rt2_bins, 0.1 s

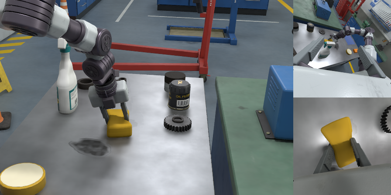R 406 -475 28, 35 9 -93, 76 -62 23, 48. L 319 -83 451, 15 -95 -29, -91 -25 33, 104. Camera -241 -1372 601, 59 70 -41, 77 -64 3

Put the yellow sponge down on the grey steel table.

0 139 123 128 128 128 128 138 128 127 128 128 128 128 0
